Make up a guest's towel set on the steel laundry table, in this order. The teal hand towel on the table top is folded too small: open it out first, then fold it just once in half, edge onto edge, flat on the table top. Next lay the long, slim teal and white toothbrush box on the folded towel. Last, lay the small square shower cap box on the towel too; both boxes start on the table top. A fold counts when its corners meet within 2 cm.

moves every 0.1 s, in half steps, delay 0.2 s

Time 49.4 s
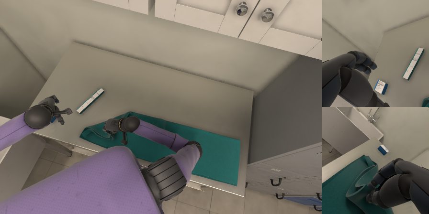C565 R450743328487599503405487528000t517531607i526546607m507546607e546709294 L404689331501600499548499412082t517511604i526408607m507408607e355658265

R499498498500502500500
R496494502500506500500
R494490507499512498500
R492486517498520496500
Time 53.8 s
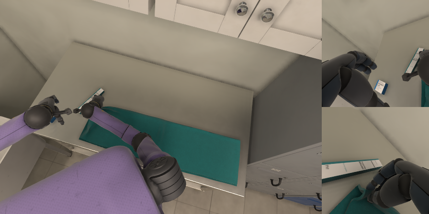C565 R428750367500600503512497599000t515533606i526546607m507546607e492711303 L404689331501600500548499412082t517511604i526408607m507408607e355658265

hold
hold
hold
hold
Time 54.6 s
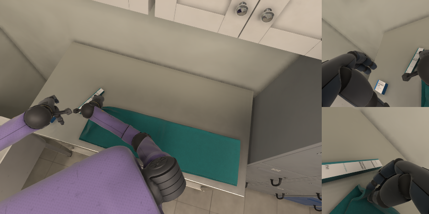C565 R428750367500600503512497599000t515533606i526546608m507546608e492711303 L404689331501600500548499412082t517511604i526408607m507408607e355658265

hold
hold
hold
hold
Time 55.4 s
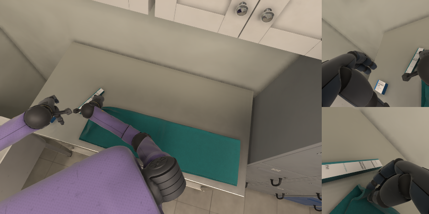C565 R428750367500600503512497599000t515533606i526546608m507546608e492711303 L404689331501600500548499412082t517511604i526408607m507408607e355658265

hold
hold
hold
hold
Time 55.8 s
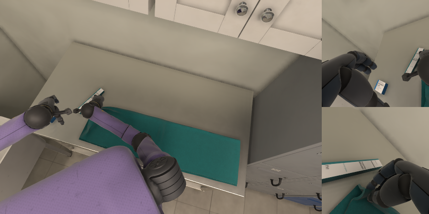C565 R428750367500600503512497599000t515533606i526546608m507546608e492711303 L404689331501600500548499412082t517511604i526408607m507408607e355658265

hold
hold
hold
hold
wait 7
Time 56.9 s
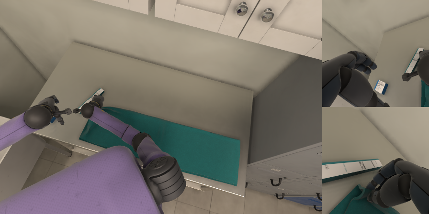C565 R428750367500600503512497599000t516533606i526546608m507546608e492711303 L404689331501600500548499412082t517511604i526408607m507408607e355658265

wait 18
R503498501502502499500 Lt500498501i500502500m500502500
R505498507502506499500t504527487i500484490m500492495 Lt500489501i500512500m500512500
R505498511502510499500t502503497i500504497m500508499
R508498514502512499500t501478500i500522499m500523499 Lt500487501i500512500m500512500
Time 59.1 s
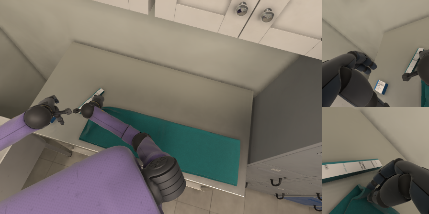C565 R428750368500600504513496599000t516533606i526546607m507546608e491710304 L404689331501600500548499412082t517509605i526409607m507409607e355658265

R509496516502510499500t501472500i500521500 Lt500497500i500502500m500501500
R508496514502508499500t500473500i500522500m500518500 Lt500486500i500509500m500505500
R507498510t500487499i500511500m500511500 Lt500497500i500502500m500501500
R505498507501502502500t500496499 Lt500486500i500512499m500506500
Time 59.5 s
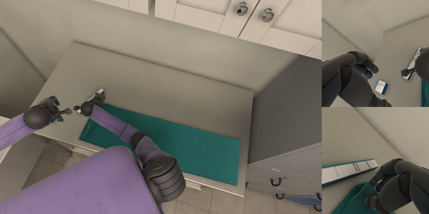C565 R430750371501600505521495598037t517513607i526567607m507567607e489709305 L404689331501600500548499412061t517497606i526421607m507421607e355658265

R504496505i500502500m500502500 Lt500502500i500502500m500502500
R503496503 Lt500492499i500507499m500504499
R503496503 Lt500506500i500499500m500499500
R503496503
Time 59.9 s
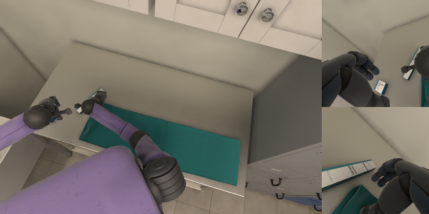C565 R430750373501600506522494597053t517506605i526574607m507574607e490709305 L404689331501600500548499412046t517489606i526427607m507427607e355658265

R503496503 Lt500506500
R503496503
R504496505 Li500499500m500499500
R502496506
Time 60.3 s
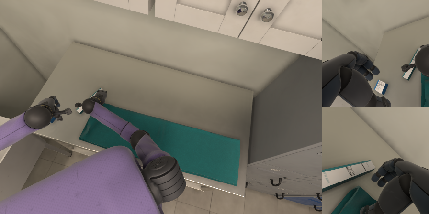C565 R431750374501600506522494597053t517506605i526574607m507574607e490708306 L404689331501600500548499412050t517493606i526427607m507427607e355658265

R502496504
R503498501
R505498502
R505496502
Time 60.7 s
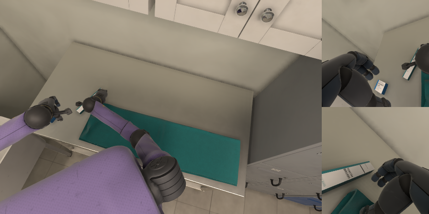C565 R431749375501600506522494597053t517506605i526574607m507574607e490708307 L404689331501600500548499412051t517493606i526426607m507426607e355658265

R506486504
R510474502
R517458499
R525446498
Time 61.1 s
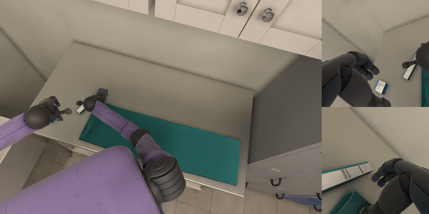C565 R433748377501600506522494597053t517506605i526574607m507574607e491708307 L404689331501600500548499412051t517493606i526426607m507426607e355658265

R539448494e537500515
R555456487497498499500e556504513
R577470478e574512499
R592482471498498501500e586516487
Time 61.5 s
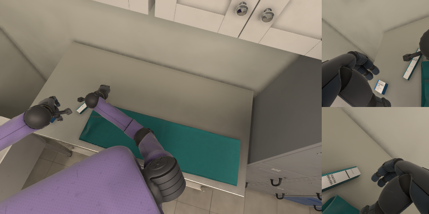C565 R439738376501600505522495597053t517506605i526574607m507574607e500709309 L404689331501600499548499412051t517493606i526426607m507426607e355658265

R599488468498496501500
R604490468497496499500
R604490468497498499500
R602488469498498501500
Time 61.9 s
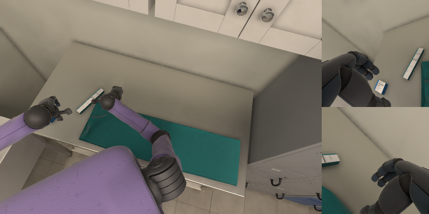C565 R460734370500600504519496598053t517506605i526574607m507574607e520712305 L404689331501600500548499412051t517493606i526426607m507426607e355658265

R602488469496496500500
R601490467
R601492467498498501500
R603492466498498501500e598464455 L500502496500502500500
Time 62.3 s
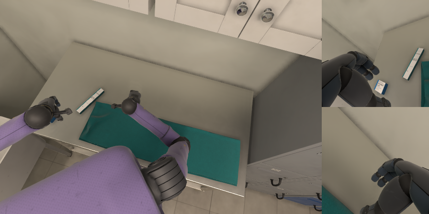C565 R483732364500600502517498599053t517506605i526574607m507574607e542710297 L404689331501600499548499412051t517493606i526426607m507426607e355658265

R602492463e593456449 L501506493503508501500
R597494458499502498500 L503510492504512500500
R596496454 L505514491505514502500
R596498454500504500500 L504520489505516502500
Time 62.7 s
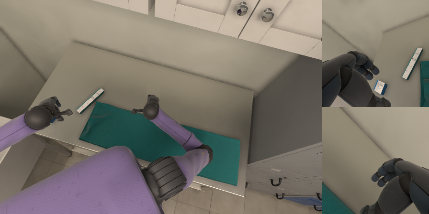C565 R505731356499600501516500599053t517506605i526574607m507574607e563701284 L405690331500600501544500410051t517493606i526426607m507426607e353659264

R598498454500504500500 L504520489505518502500
R598498454499504498500 L504520489505518502500
R598498454499504498500 L505518491505518502500
R598498454499504498500 L507520491504518500500
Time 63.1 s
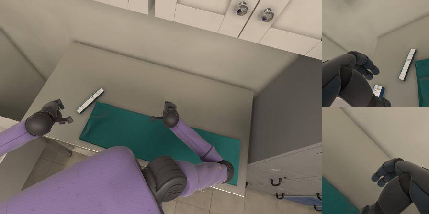C565 R527731346499600501518500598053t517506605i526574607m507574607e574692263 L406694329499600504533505406051t517493606i526426607m507426607e351662261

R598498455500504500500e501478406 L504520489504518500500
R598496455502504499500e478500407 L504518489505518502500
R597496452501504497500e460518413 L504520489507518501500
R593496447501504497500e449524422 L506522489507518501500
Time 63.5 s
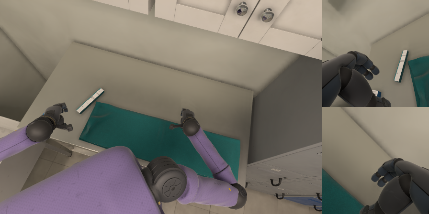C565 R549731337499600500521500598053t517506605i526574607m507574607e574688242 L408699328499600508519508402051t517493606i526426607m507426607e348665259

R582496438504504498500e442526425 L505522491504518500500
R573494427506504498500e437520425 L505524491504516500500
R562490417507502497500e444494420 L504528489504516500500
R556488408509502496500e444480420 L505526491506518499500
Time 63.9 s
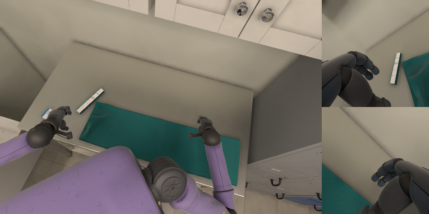C565 R568730325500600502524498597053t517506605i526574607m507574607e562693224 L409704326499599512506512401051t517493606i526426607m507426607e346668255

R555488405509502496500e432492429 L505528491506518499500
R555488405510502498500e422510446 L505532491504518498500
R554488407510500498500e431504456 L503530492504518498500
R553488405509500496500e451480456 L505530491504518500500
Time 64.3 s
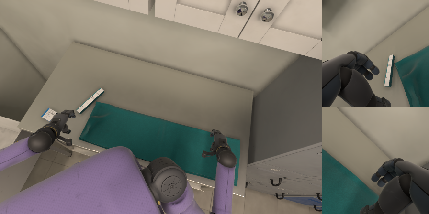C565 R581728305502600509526491596053t517506605i526574607m507574607e547691208 L410711325501599516493517402051t517493606i526426607m507426607e344672252

R555488405509500496500e465470459 L507528491506516499500
R555488405510502498500e471472467 L507528491506516498500
R553490410510502498500e475482478 L505528491504516498500
R548490419507500497500e482492488 L504524494504516500500
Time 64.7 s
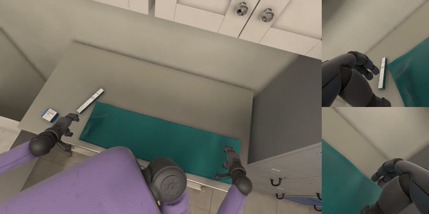C565 R593726285504599517526483595053t517506605i526574607m507574607e538686200 L412718324505598520480520404051t517493606i526426607m507426607e342675248

R535492439506500498500e487506499 L504518494504512500500
R522494460e488518507 L502512495502508499500
R511498480502500499500
R504498494
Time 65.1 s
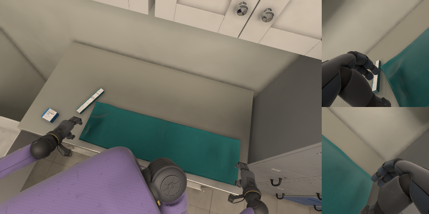C565 R602724269506597522526477594053t517506605i526574607m507574607e534687199 L413723322507597522470523407051t517493606i526426607m507426607e342676246

R501498497
hold
hold
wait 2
R500500500 L501496497
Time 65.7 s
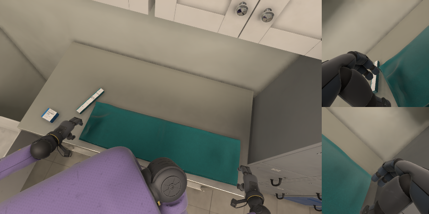C565 R603724268506597522526477594053t517506605i526574607m507574607e534688199 L413724322507597521469523408051t517493606i526426607m507426607e342676246

hold
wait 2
R499502498e500504500 L499502498e502520495
R499514498e500514500 L499516498e508562483
R499532498e500528500 L501534497e516598476
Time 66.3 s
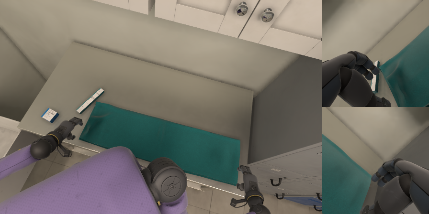C565 R603724268506597522526477594053t517506605i526574607m507574607e534688199 L413724322507597522469523408051t517493606i526426607m507426607e342678246

R501544497e499536503 L501544497e522610475
R502546499e498540505 L499548498e525606476
R500544500e498540505 L500544500e525596478
R499534498e497534503 L502532499e526586484
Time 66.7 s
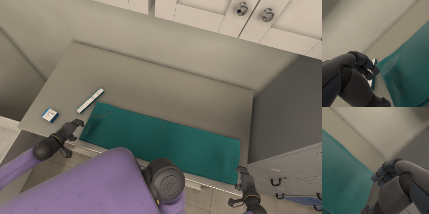C565 R603732268506597522526477594053t517506605i526574607m507574607e534696200 L413732322508597521469522407051t517493606i526426607m507426607e346700241

R501518497e498524501 L501514497e523568488
R501504497 Le516538491
hold
hold
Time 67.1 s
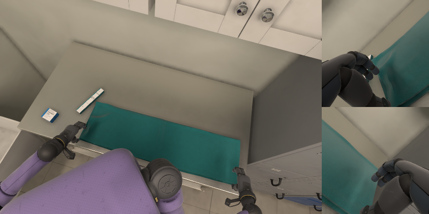C565 R603739268506597523526477594053t517506605i526574607m507574607e534701200 L413738322508597521469523408051t517493606i526426607m507426607e351715238

hold
R499502498 L499502498
R499510498 L501510497
R500520496e494522511 L505522496
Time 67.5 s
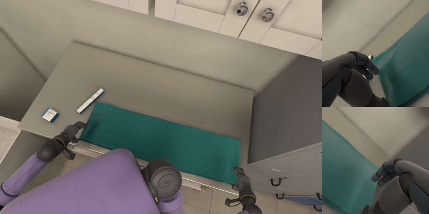C565 R603739268506597522526477594053t517506605i526574607m507574607e534701200 L413738322507597522469523408051t517493606i526426607m507426607e351715238

R500536496e487538521 L510538493501498502500
R501546493e485544526 L511548491
R501540493e489536524 L511542491502498499500
R500526496e493524518 L507528495
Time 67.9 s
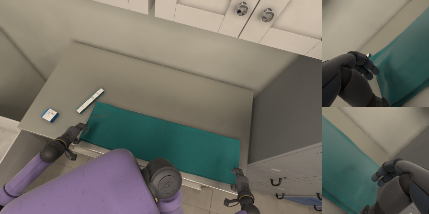C565 R603745267506597523526477594053t517506605i526574607m507574607e531708204 L414745322506597522470523407051t517493606i526426607m507426607e354718235

R499512498e497512508 L503514497
Re499504503
hold
hold
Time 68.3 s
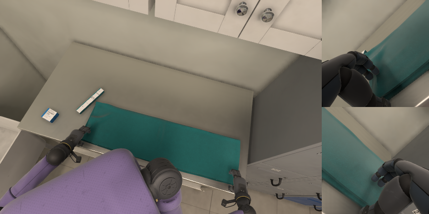C565 R603751267506597523526477594053t517506605i526574607m507574607e530711207 L415751321507597522471523407051t517493606i526426607m507426607e355720234

hold
L499502498
L499506498
L499508498
